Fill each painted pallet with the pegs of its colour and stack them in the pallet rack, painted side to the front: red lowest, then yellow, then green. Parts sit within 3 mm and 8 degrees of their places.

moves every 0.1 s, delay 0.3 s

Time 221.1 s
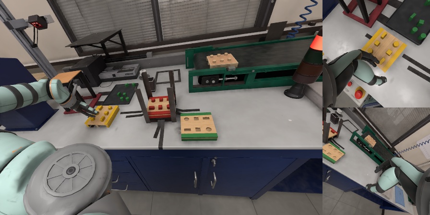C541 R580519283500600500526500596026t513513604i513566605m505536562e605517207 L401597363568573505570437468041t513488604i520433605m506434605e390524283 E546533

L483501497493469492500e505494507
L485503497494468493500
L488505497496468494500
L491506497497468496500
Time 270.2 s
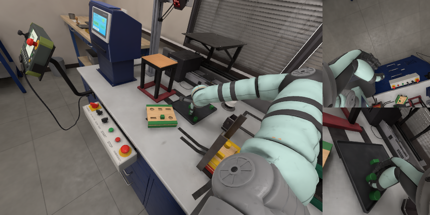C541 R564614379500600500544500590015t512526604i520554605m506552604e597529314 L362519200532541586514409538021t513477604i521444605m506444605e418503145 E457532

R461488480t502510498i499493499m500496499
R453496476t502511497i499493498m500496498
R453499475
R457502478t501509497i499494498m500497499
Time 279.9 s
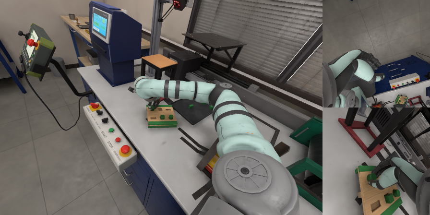C541 R508613376498600501562501578016t513525604i520555605m505553605e565556336 L362520200532540586514409538021t513477604i521444605m506444605e418503145 E457532

Rt500497500i500503500m500503500
Rt500495500i500504500m500505500
hold
Rm500503500
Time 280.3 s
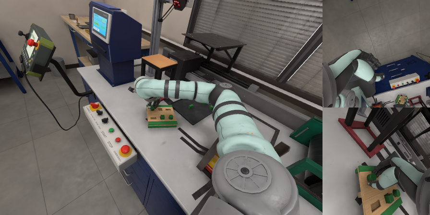C541 R508613376498600501562501578020t513523604i520557605m505555605e565556336 L362520200532541586514409538021t513477604i521444605m506444605e418503145 E457532

hold
R501492499
R501481499500499500500
R508474503500496500500
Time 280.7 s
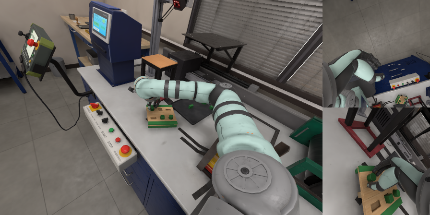C541 R508613376498600501562501578029t513519604i520560605m505560605e565556336 L362520200532540586514409538021t513477604i521444605m506444605e418503145 E457532

R521475508500493500500
R536483514500491500500
R548492519500490500500
R555497522500489500500
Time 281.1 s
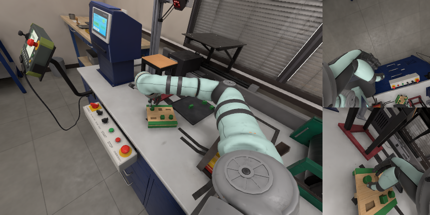C541 R509606377498600501560501580029t513518604i520561605m505560605e567553336 L362520200532540586514409538021t513477604i521444605m506444605e418503145 E457532

R556499523500489500500
R556498523500489500500
R555498523500489500500
R555498522500489500500
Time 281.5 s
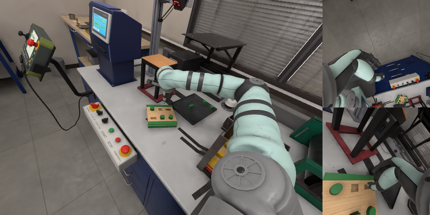C541 R528602385498600500547501588029t513518604i520561605m505560605e584545329 L362519200532540586514409538021t513477604i521444605m506444605e418503145 E457532

R555498522501488500500
R555498522501488500500
R555498523500489500500
R555499523500489499500
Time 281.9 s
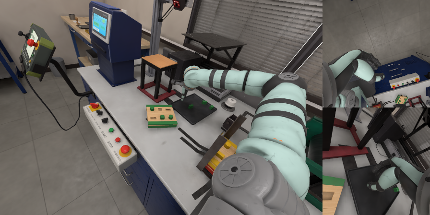C541 R553602395498600499532501595029t513518604i520561605m505560605e594534319 L362520200532540586514409538021t513477604i521444605m506444605e418503145 E457532

R555499522501488499500
R549504519501489499500
R537514514501491499500
R523522509501494499500
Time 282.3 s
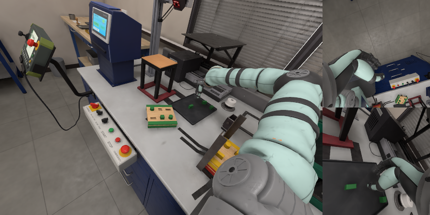C541 R577602405499600499514501599029t513518604i520561605m505560605e596531316 L362520200532540586514409538021t513477604i521444605m506444605e418503145 E457532

R510524503501496499500
R502517499
R500507498
hold
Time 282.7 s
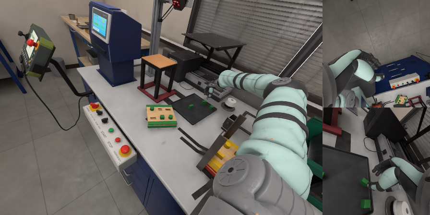C541 R594608412499600500501500600029t513518604i520561605m505560605e595539320 L362519200532541586514409538021t513477604i521444605m506444605e417503145 E457532

hold
hold
hold
hold
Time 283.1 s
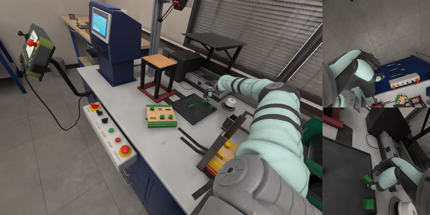C541 R595613412500600500499500600029t513518604i520561605m505560605e595542320 L362519200532541586514409538021t513477604i521444605m506444605e418503145 E457532

R499498498
hold
hold
hold
R501505499t500506500i500494500m501495500
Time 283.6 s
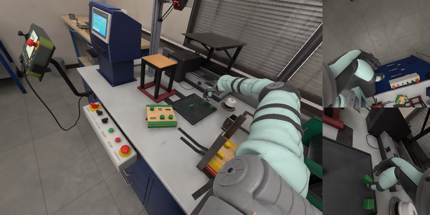C541 R594613412500600500499500600029t513518604i520561605m505560605e595542320 L362520200532541586514409538021t513477604i521444605m506444605e418503145 E457532

R501511499t500511500i500489500m501490500
R501510499t500504500i499499500m500499500
R501506499t500508498i499497499m499498499
R500503499t500503500i500495500m500496500
Ri500495500m500496500
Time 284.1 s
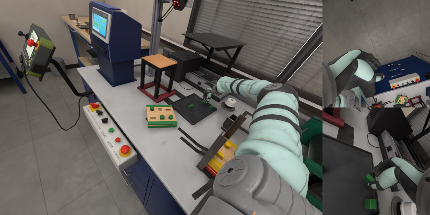C541 R594616412500600500499500600019t513523605i521555606m506555605e595544321 L362520200532541586514409538021t513477604i521444605m506444605e418503145 E457532

Rt500499501i500496500m500496501
R501496498t500502499i500499499m500500499
R501486498t501509497i499497499m500498499
R499473498t501514495i499495498m500497498
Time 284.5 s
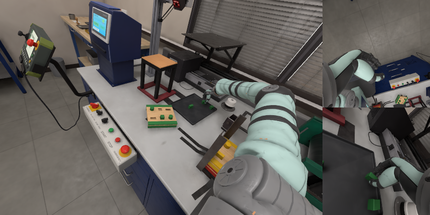C541 R594618412500600500499500600011t513528604i520551606m505552605e594545321 L362520200532541586514409538021t513477604i521444605m506444605e418503145 E457532

R494463495500499500500m500496498
R486461490i499493498m499494498
R470474481500498500500
R455490471
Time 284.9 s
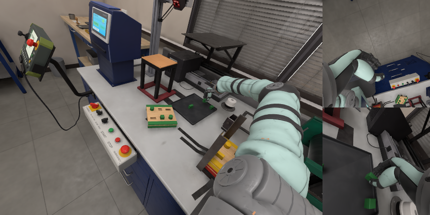C541 R594612411500600500499500600009t513530604i520551605m505552605e595541320 L362519200532541586514409538021t513477604i521444605m506444605e418503145 E457532

R448497467499498501500m500495498
R446498466499497501500
R447499466499497501500
R447499466499498501500e501498498
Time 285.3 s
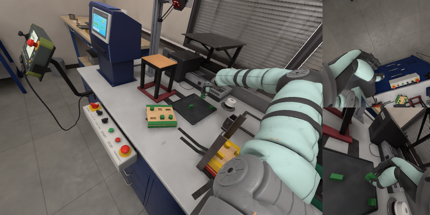C541 R582602404501600501497499600008t513530604i520550605m505551605e596528315 L362520200532541586514409538021t513477604i521444605m506444605e418503145 E457532

R446499466500498501500
R446499466500497501500
R448499466499497501500
R448499466499497500500
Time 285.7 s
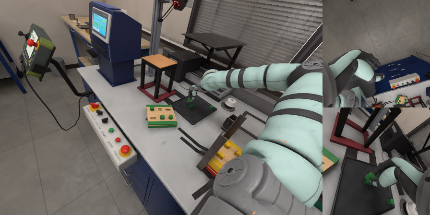C541 R558602390501600500494500600008t513530604i520550605m505551605e596523312 L362520200532541586514409538021t513477604i521444605m506444605e418503145 E457532

R448499467500497500500
R448499468
R451500469499498501500
R458503473499497501500
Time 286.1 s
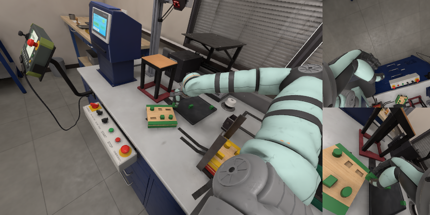C541 R534602375500600500490500599008t513530604i520550605m505551605e595528316 L362520200532541586514409538021t513477604i521444605m506444605e418503145 E457532

R474510483500498500500
R490516492
R498511497
R501503499
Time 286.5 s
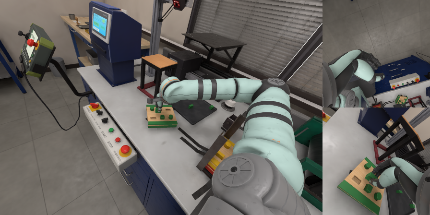C541 R513603362500600500486500599008t513530604i520550605m505551605e589544325 L362520200532541586514409538021t513477604i521444605m506444605e418503145 E457532

hold
hold
hold
hold
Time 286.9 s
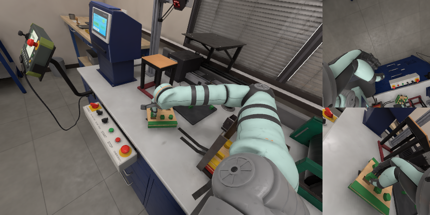C541 R510608360500600500486500599008t513530604i520550605m505551605e586549327 L362520200532541586514409538021t513477604i521444605m506444605e418503145 E457532

hold
R502498500
hold
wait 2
R501504499500501501500
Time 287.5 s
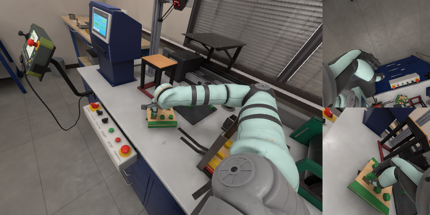C541 R510608361500600500486500599008t513530604i520550605m505551605e587548327 L362520200532541586514409538021t513477604i521444605m506444605e418503145 E457532

R502508498500503502500
R502507498
R501506499
R501506500
R501505500
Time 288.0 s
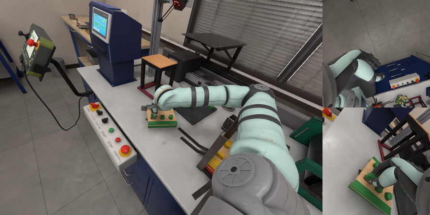C541 R510610360499600500488500599008t513530604i520550605m505551605e587549327 L362520200532541586514409538021t513477604i521444605m506444605e418503145 E457532

hold
hold
Rt502511497
hold
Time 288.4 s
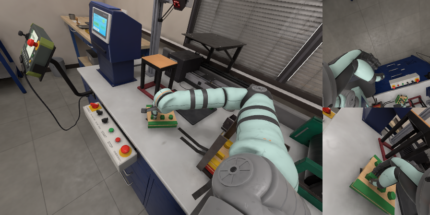C541 R510613360498600500488500599008t513530604i520550605m505551605e587551327 L362520200532541586514409538021t513477604i521444605m506444605e418503145 E457532

Rt502508497i499495498m500496498
Rt500503499i500498499m500499499
Rt499500500i500501500m500501500
Rt500499500i500502500m500502500
